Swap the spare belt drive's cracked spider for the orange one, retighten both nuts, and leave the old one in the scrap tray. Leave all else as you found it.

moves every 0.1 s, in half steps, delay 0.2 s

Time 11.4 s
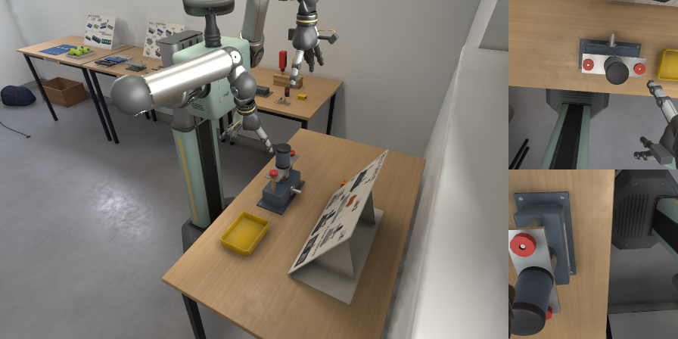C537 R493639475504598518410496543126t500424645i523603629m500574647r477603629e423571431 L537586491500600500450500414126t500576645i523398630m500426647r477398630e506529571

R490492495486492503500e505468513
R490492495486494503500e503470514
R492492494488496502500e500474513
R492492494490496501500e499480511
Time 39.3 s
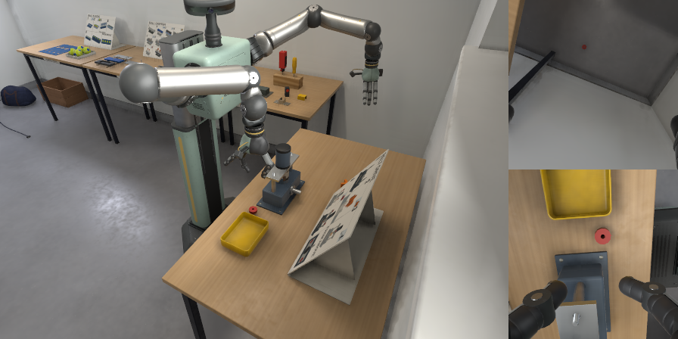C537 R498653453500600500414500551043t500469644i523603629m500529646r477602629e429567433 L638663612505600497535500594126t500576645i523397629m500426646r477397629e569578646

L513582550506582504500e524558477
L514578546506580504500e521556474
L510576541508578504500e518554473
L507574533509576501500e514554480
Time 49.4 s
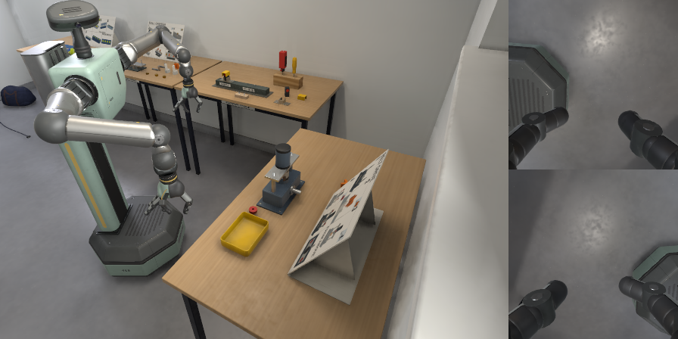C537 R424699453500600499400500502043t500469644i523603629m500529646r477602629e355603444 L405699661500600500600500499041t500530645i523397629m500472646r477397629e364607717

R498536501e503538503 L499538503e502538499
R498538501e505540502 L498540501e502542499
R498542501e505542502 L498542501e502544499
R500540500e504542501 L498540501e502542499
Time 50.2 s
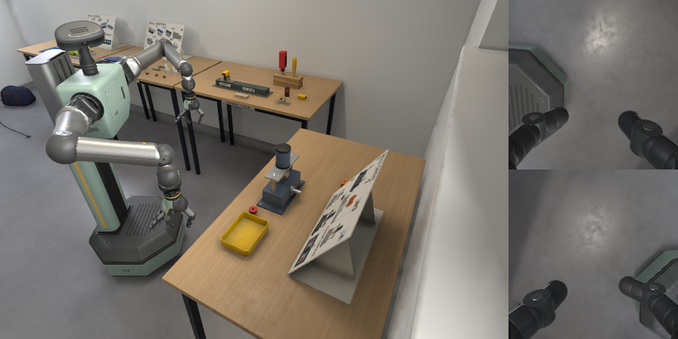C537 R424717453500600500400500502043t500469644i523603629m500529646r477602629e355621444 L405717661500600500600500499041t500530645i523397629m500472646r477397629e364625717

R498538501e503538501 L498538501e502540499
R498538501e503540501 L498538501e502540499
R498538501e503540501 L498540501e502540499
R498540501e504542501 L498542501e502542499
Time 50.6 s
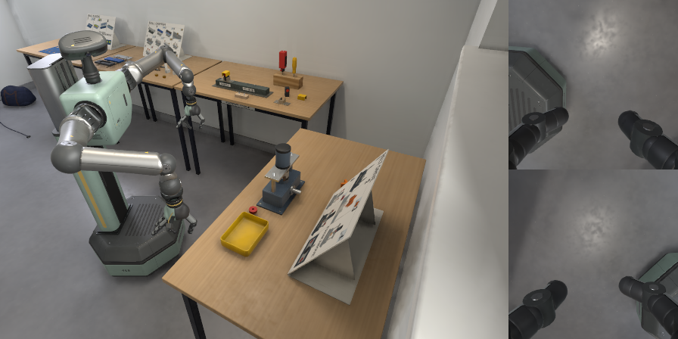C537 R424726453500600500400500502043t500469644i523603629m500529646r477602629e355630444 L405726661500600500600500499041t500530645i523397629m500472646r477397629e364634717

R498534501e503536501 L500534500e502536499
R498538501e503538501 L498538501e502540499
R498538501e504540501 L498540501e502540499
R498534501e504536501 L499536503e502536499
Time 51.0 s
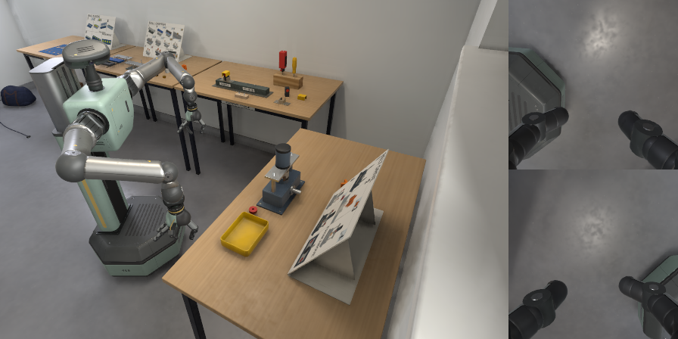C537 R424735453500600500400500502043t500469644i523603629m500529646r477602629e355639444 L405735661500600500600500499041t500530645i523397629m500472646r477397629e364643717

R498526501e503530501 L500526500e502528499
R498530501e503530503 L498528501e501530497
R498538501e503538503 L498538501e502540499
R500542500e504544501 L498544501e502546499
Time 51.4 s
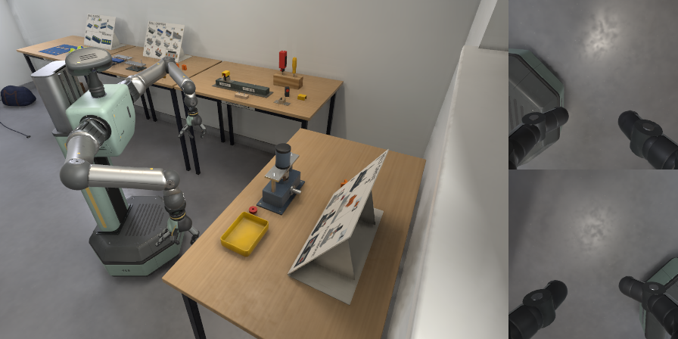C537 R424742453500600499400500502043t500469644i523603629m500529646r477602629e355647444 L405742661500600500600500499041t500530645i523397629m500472646r477397629e364650717

R500534500e503538501 L500536500e502538499
R498534501e503538501 L500536500e502536499
R498540501e503540501 L498540501e502540499
R498540501e504540501 L498542501e502542499
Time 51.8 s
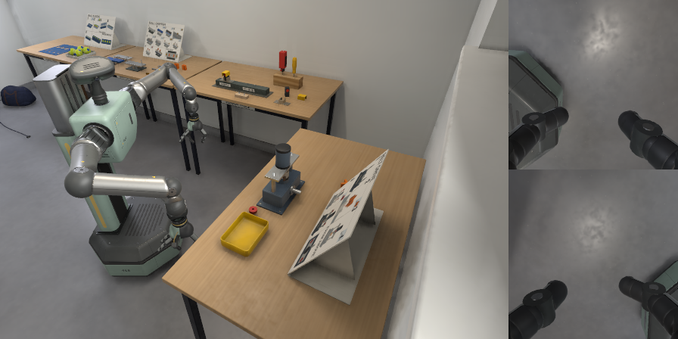C537 R424751453500600500400501502043t500469644i523603629m500529646r477602629e355656444 L405751661500600500600500499041t500530645i523397629m500472646r477397629e364660717

R498536501e503538501 L498538501e502538499
R498534501e503536501 L498536501e502536499
R498534501e503536501 L498534501e502536499
R500532500e503534501 L498534501e502536499
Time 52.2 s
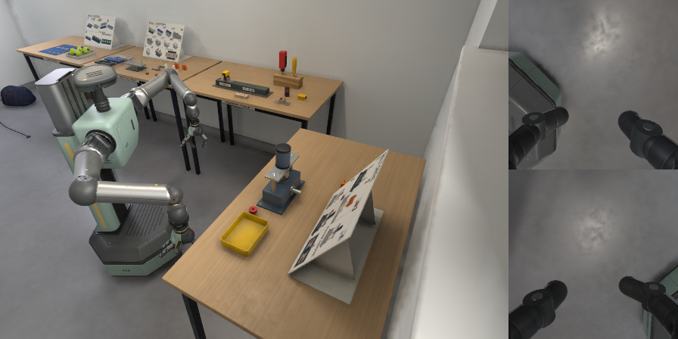C537 R424760453500600500400500502043t500469644i523603629m500529646r477602629e355664444 L405760661500600500600500499041t500530645i523397629m500472646r477397629e364668717

R500534500e503536503 L500534500e502536499
R498538501e503540501 L500538500e502540499
R499538503e503540501 L498540501e502540499
R498538501e503538501 L498538501e502540499
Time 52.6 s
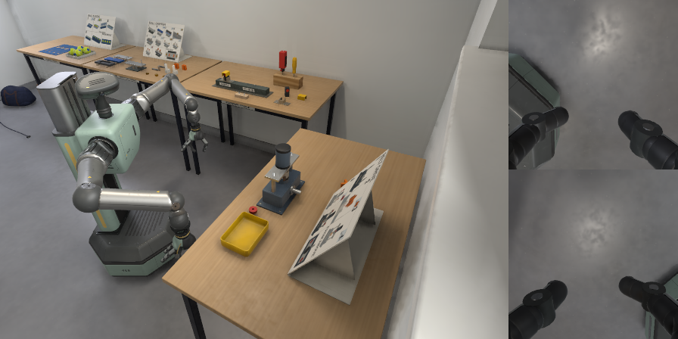C537 R424768453500600499400500502043t500469644i523603629m500529646r477602629e355673444 L405768661500600500600500499041t500530645i523397629m500472646r477397629e364676717

R498536501e503538501 L498536501e502538499
R498534501e503538501 L498536501e502538499
R500532500e503536501 L500532500e500536500
R500526500e501534502 L500528500e500534500
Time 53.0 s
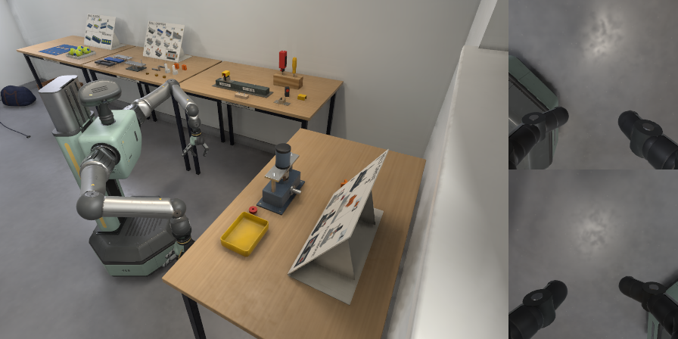C537 R424777453500600500400500502043t500469644i523603629m500529646r477602629e355681444 L404777661500600500600500499041t500530645i523397629m500472646r477397629e364685717

R498520501e501528502 L498522501e500528500
R498514501e503518501 L498514501e500518500
R498506501e503506501 L498506501
Re503500501
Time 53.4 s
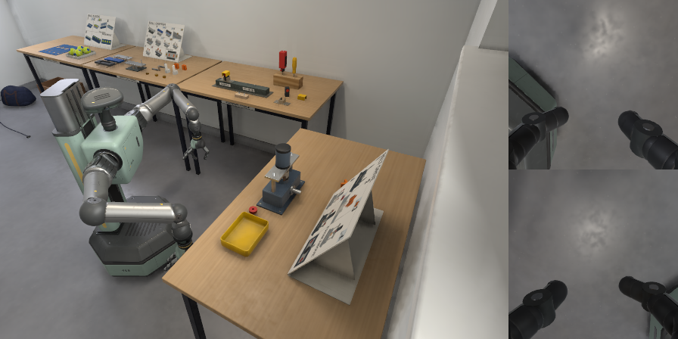C537 R424782453500600499400500502043t500469644i523603629m500529646r477602629e354687444 L405782661500600500600500499041t500530645i523397629m500472646r477397629e364691717

hold
L500502500
hold
hold
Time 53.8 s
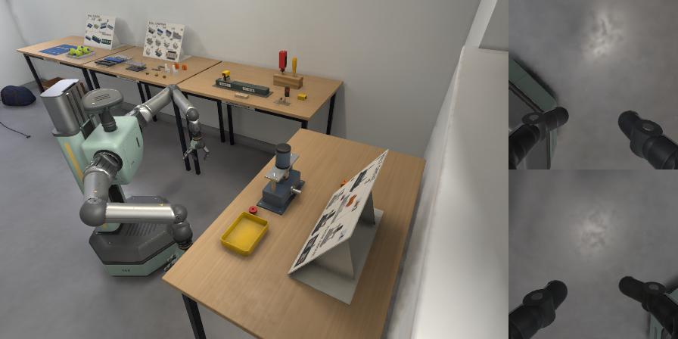C537 R424782453500600499400500502043t500469644i523603629m500529646r477602629e354687444 L405782661500600500600500499041t500530645i523397629m500472646r477397629e364691717

R500500500 L498500501
R500506500e503508501 L498506501e502508499
R498514501e503518501 L498514501e502516499
R498522501e503526501 L500522500e502524499
R498530501e503532501 L500530500e502532499
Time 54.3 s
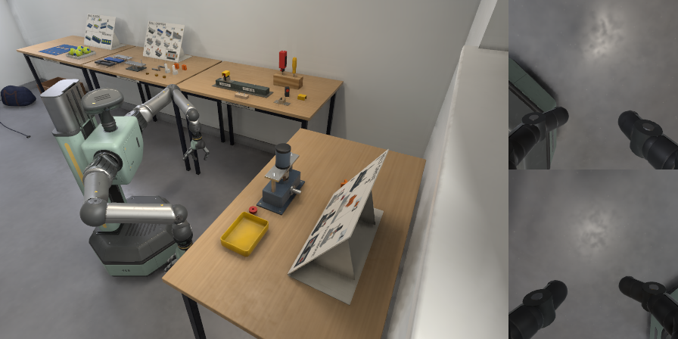C537 R424783453501600500400501502043t500469644i523603629m500529646r477602629e355689444 L404784661500600500600500499041t500530645i523397629m500472646r477397629e364693717

R498538501e503538501 L498538501e502540499
R498544501e503542501 L498544501e502542499
R498552501e504546501 L498552501e504546499
R500546500e504542501 L500548500e504542499
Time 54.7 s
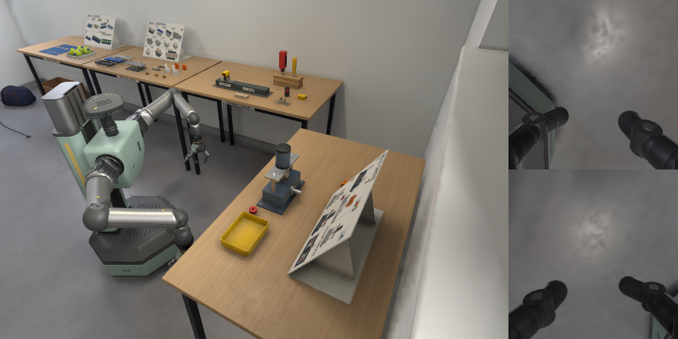C537 R424791453500600500400500502043t500469644i523603629m500529646r477602629e355697444 L404791661500600500600500499041t500530645i523397629m500472646r477397629e364701717

R500538500e503538501 L500540500e502538499
R500536500e503538501 L501538502e500540500
R498538501e503540501 L499538503e500542500
R498540501e503540501 L498540501e502542499
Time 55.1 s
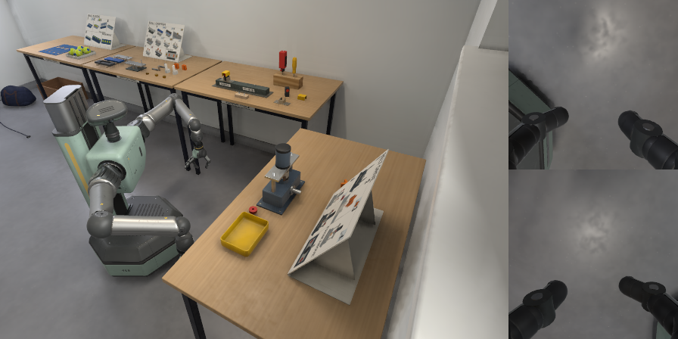C537 R424801453500600500400500502043t500469644i523603629m500529646r477602629e355707444 L405801661500600500600500499041t500530645i523397629m500472646r477397629e364710717

R500536500e503540501 L498538501e502540499
R500534500e503538501 L500536500e502536499
R498536501e503538501 L500536500e502538499
R501534502e503536501 L500536500e502538499
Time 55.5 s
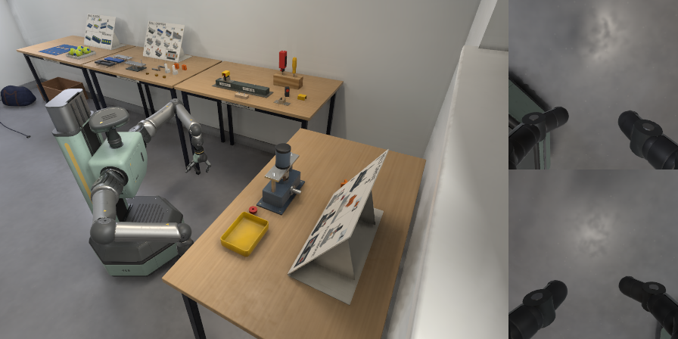C537 R424810453500600500400500502043t500469644i523603629m500529646r477602629e355715444 L404810661500600500600500499041t500530645i523397629m500472646r477397629e364719717

R500536500e503538501 L498538501e502538499
R498534501e503536501 L500536500e502536499
R498536501e503538501 L500536500e502538499
R500536500e503538501 L498536501e500538500
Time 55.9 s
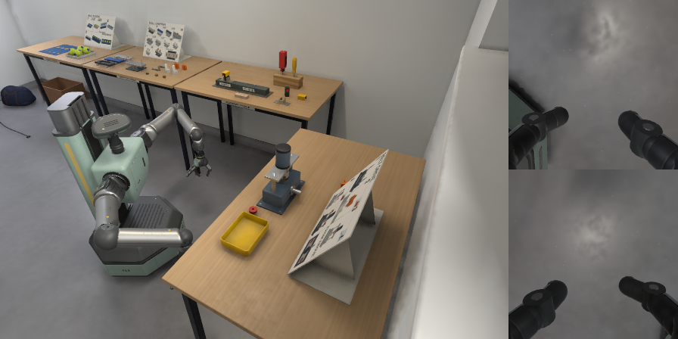C537 R424818453500600499400500502043t500469644i523603629m500529646r477602629e355724444 L404819661500600500600500499041t500530645i523397629m500472646r477397629e364728717

R500538500e503540501 L498538501e500540500
R498540501e503542501 L500542500e502542499
R498540501e503542501 L500542500e502544499
R500538500e503540501 L498538501e502540499
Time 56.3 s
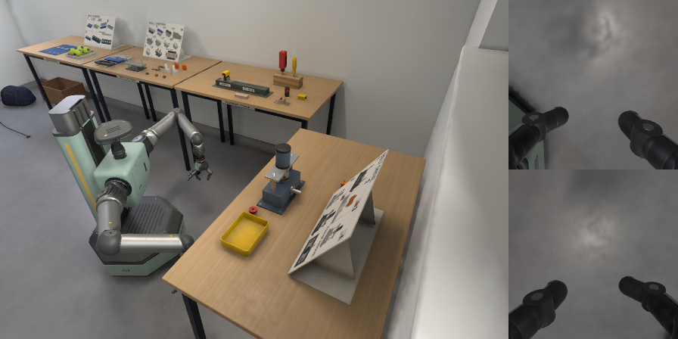C537 R424827453500600500400500502043t500469644i523603629m500529646r477602629e355733444 L404827661500600500600500499041t500530645i523397629m500472646r477397629e364737717

R500536500e503538501 L498536501e500538500
R500536500e503540501 L500538500e502538499
R498536501e502540499 L500538500e502540499
R498532501e500534500 L500534500e502536499
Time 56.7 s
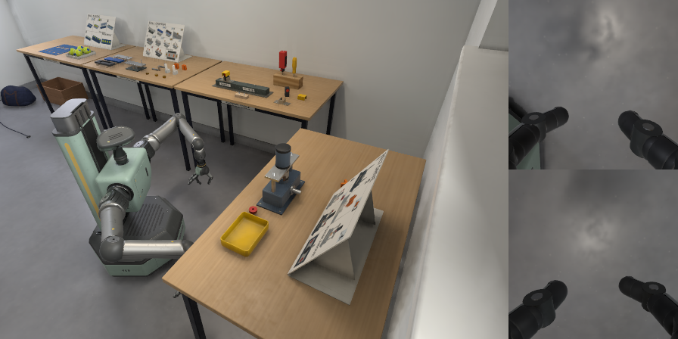C537 R424836453500600499400500502043t500469644i523603629m500529646r477602629e355741444 L404836661500600500600500499041t500530645i523397629m500472646r477397629e364745717

R500532500e503534501 L500532500e500534500
R500536500e503538501 L500536500e500536500
R500538500e503540501 L498538501e500540500
R500534500e501538502 L498536501e500540500
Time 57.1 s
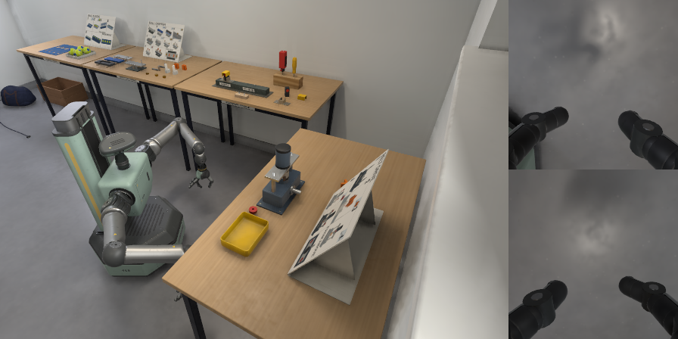C537 R424844453500600499400500502043t500469644i523603629m500529646r477602629e355750444 L405844661500600500600500499041t500530645i523397629m500472646r477397629e364753717

R498528501e500538500 L500530500e500538500
R498518501e500528500 L500520500e500526500
R498510501e503512501 L500510500e500512500
hold
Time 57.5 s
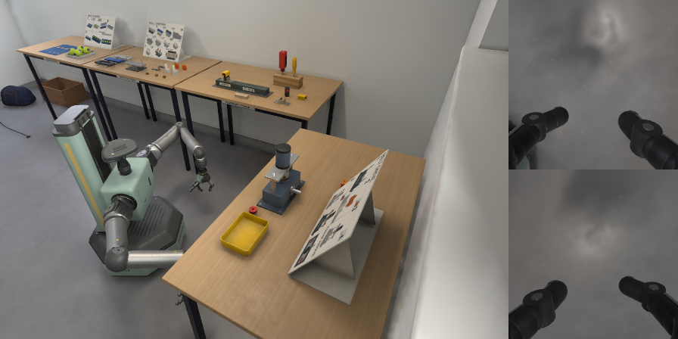C537 R424851453500600500400500502043t500469644i523603629m500529646r477602629e355757444 L405852661500600500600500499041t500530645i523397629m500472646r477397629e364761717

R500500500
hold
L498500501
hold
B501500501
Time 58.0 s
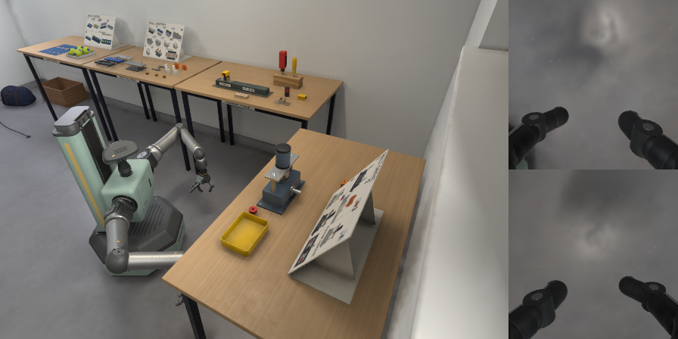C537 R424852453500600500400500502043t500469644i523603629m500529646r477602629e355757444 L404852661500600500600500499041t500530645i523397629m500472646r477397629e364761717

B504498503
B510495508
B517492513
B522490517
B528487522
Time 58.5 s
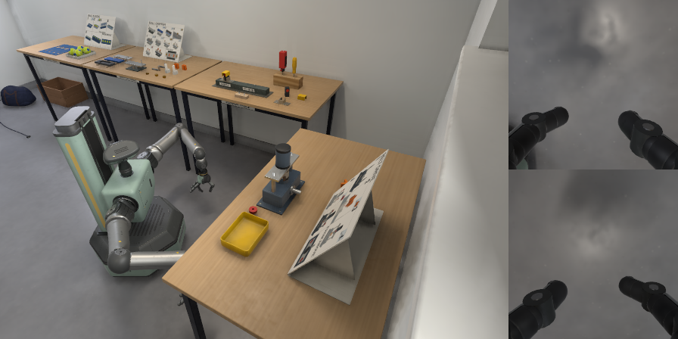C537 R429852454501600500400501500043t500469644i523603629m500529646r477602629e362758443 L406852661500600500600500501041t500530645i523397629m500472646r477397629e365761717

B533485526
B538483530
B543481534
B549479538
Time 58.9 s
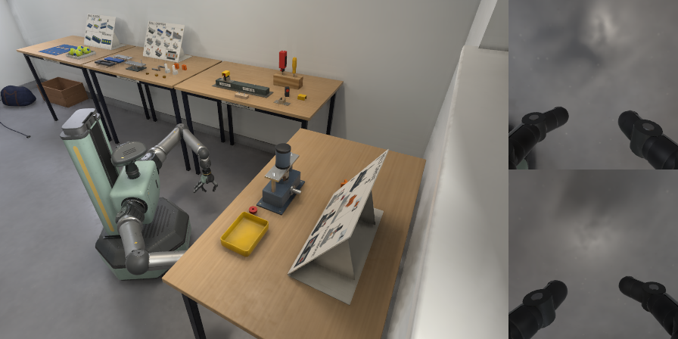C537 R451852457500600500400500493043t500469644i523603629m500529646r477602629e387758442 L413852662500600500600500508041t500530645i523397629m500472646r477397629e369761715

B552478540
B555476543
B559475547
B562474549
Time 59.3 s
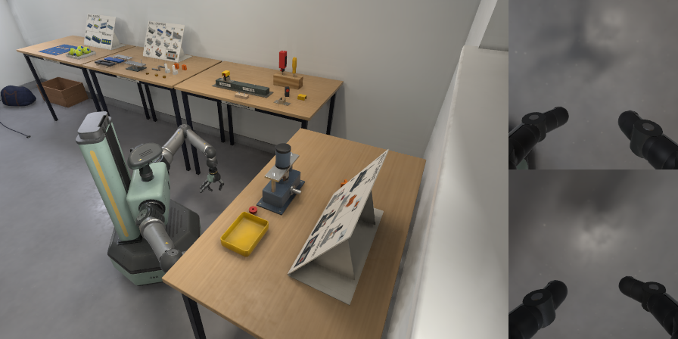C537 R487852466501600500402500481043t500469644i523603629m500529646r477602629e426758443 L425852665500600500598500519041t500530645i523397629m500472646r477397629e374761712

L500500500 B564473550
B564473549
B567472552
B566472552
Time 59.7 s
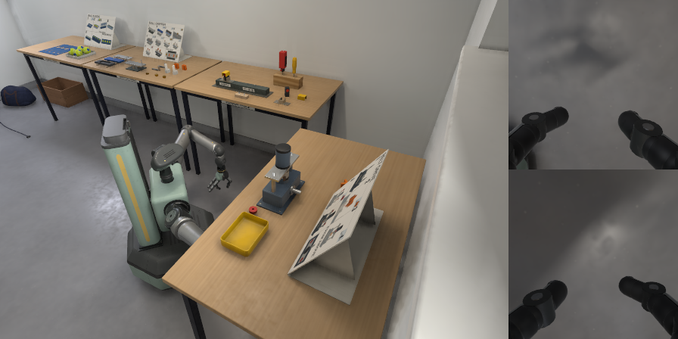C537 R530852483501600500406500467043t500469644i523603629m500529646r477602629e474757452 L439852671500600500594500534041t500530645i523397629m500472646r477397629e382761709

B566472553
B566472552
B565473550
B562474548
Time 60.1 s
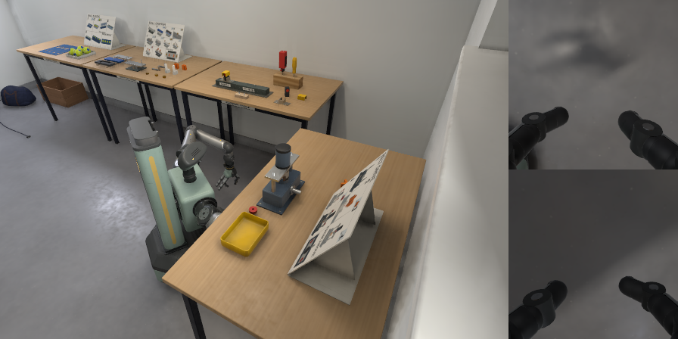C537 R572852508501600500412500452043t500469644i523603629m500529646r477602629e523757469 L452852679500600500587500549041t500530645i523397629m500472646r477397629e390761708

B558475546
B556476544
B554477542
B549478539
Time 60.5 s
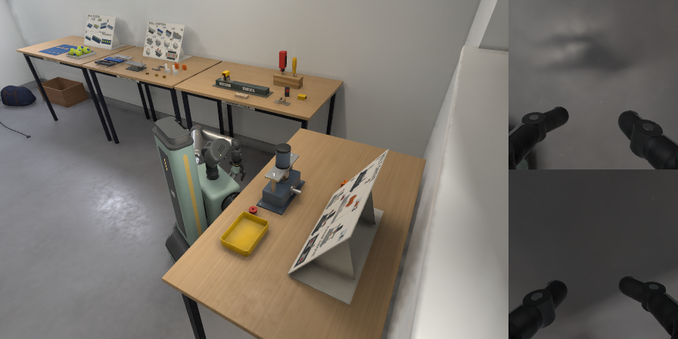C537 R607852537501600500420500440043t500469644i523603629m500529646r477602629e563757490 L464852688500600500579500561041t500530645i523397629m500472646r477397629e398761708

B545480536
B540482531
B535485527
B530487524
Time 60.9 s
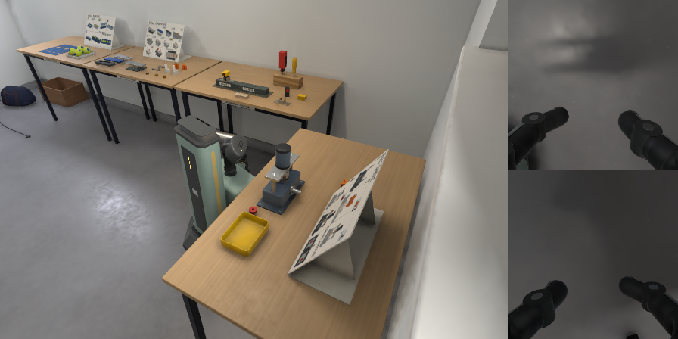C537 R632852564500600500428500431043t500469644i523603629m500529646r477602629e592757510 L472852697500600500572500570041t500530645i523397629m500472646r477397629e404761709

B524489519
B518491514
B512494510
B506497505
